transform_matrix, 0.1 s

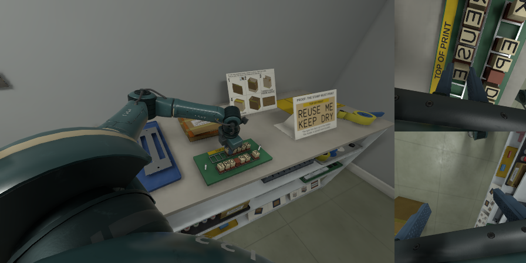R 306 -329 1148, 0 0 -100, 0 100 0, 110. L 509 259 920, 23 4 -97, -37 -92 -13, 24. Base. Head 44 38. Camera 91 60 1368, 57 55 -61, 70 -72 0
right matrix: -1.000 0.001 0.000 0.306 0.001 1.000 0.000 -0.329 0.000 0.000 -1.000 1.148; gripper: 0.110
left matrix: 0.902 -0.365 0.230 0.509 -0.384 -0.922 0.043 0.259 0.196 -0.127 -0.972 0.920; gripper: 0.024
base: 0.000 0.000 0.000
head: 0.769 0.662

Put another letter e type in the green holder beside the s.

left matrix: 0.902 -0.366 0.230 0.506 -0.385 -0.922 0.043 0.257 0.197 -0.127 -0.972 0.917; gripper: 0.011
head: 0.766 0.662
